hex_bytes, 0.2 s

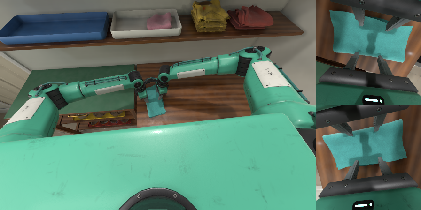R 5 645 404, -17 98 -4, -26 0 97, 56. L -83 648 382, 17 98 4, 26 -1 -97, 56. Base. Camera 1468, 0 90 45, 100 0 0

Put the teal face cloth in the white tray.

8008008008008008007E98008008008008008007E4800800800
